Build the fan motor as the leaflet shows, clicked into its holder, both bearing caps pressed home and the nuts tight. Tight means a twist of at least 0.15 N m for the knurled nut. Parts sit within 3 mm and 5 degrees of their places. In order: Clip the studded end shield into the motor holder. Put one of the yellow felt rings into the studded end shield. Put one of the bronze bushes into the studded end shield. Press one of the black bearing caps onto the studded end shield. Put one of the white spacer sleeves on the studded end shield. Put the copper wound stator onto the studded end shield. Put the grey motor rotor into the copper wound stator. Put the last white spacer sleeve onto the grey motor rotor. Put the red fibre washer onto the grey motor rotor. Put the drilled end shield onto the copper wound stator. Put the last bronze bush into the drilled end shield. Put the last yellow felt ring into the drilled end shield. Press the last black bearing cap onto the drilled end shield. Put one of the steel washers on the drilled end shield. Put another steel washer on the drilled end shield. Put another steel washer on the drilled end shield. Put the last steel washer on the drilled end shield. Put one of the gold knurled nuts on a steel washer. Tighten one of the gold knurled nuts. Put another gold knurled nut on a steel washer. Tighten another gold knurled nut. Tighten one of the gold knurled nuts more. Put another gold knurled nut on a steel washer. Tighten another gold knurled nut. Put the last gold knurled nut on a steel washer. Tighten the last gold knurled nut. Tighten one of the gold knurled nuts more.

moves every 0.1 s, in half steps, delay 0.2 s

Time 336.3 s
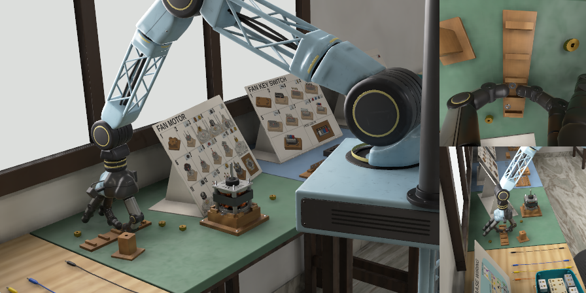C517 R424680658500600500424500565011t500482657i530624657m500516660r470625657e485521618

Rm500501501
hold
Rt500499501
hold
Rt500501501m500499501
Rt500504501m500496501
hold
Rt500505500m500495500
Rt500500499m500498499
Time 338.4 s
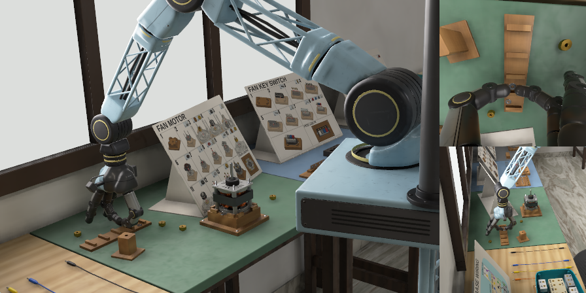C517 R424674657500600500424500565007t500483658i530607671m500514660r470602673e487517617

R500492500
hold
hold
hold
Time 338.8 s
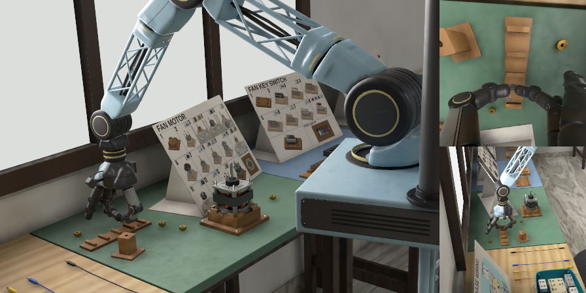C517 R424672657500600500424500565007t500483658i530607671m500514660r470600673e487515616

R509486500
R521472497
R538456496500498500500
R550450495499496498500
R561452494499488498500
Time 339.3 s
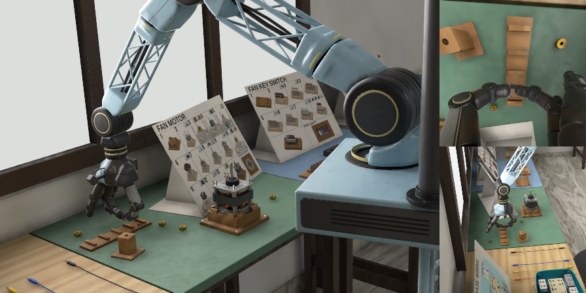C517 R427668657500600500424500565007t500483658i530607671m500514660r470600673e491510616

R567460492500480500500
R568466489500478500500
R568468489499478498500
R568468489499478498500
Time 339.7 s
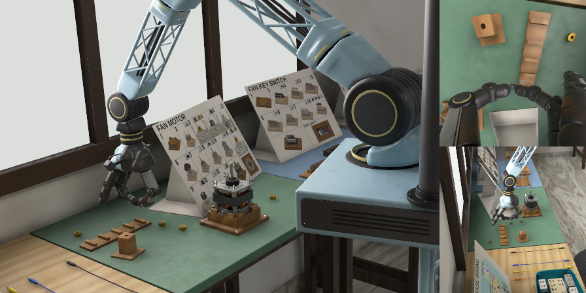C517 R440659655500600501418499557007t500483658i530607671m500514660r470600673e501497615

R568466491499480498500
R568466491497480499500
R571466492499478498500
R572468494499478498500
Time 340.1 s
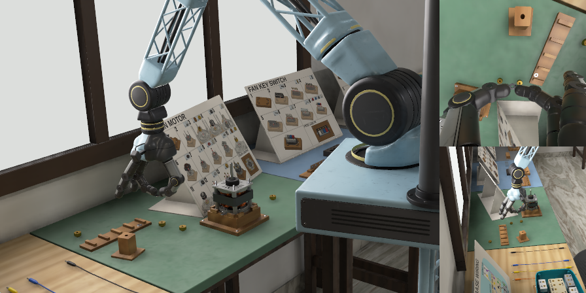C517 R455651653500600501410499543007t500483658i530607671m500514660r470600673e513487615

R572470494499480498500
R572476500499480498500
R573480502499478498500
R573482506499478498500
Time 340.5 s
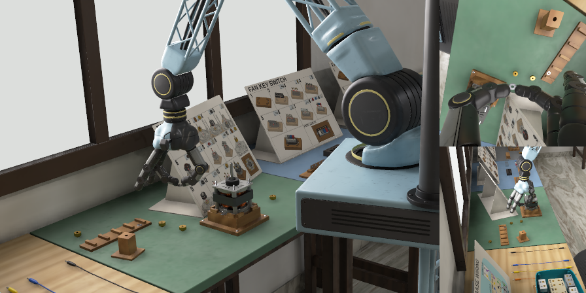C517 R470645652500600501404500527007t500483658i530607671m500514660r470600673e525479614

R576484512499478498500
R576490514497478499500
R575494514497478499500
R571504516500482500500
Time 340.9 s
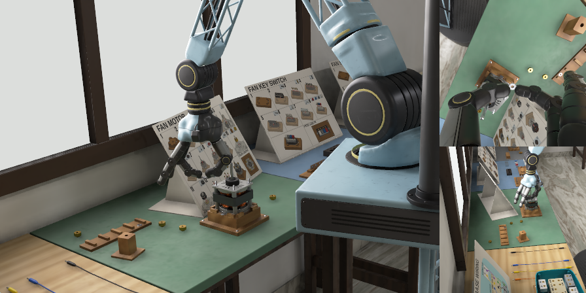C517 R486641653500600501401500511007t500483658i530607671m500514660r470600673e537474615

R561516518500488500500
R539530513t500503499m500494497
R517534508
R503522503
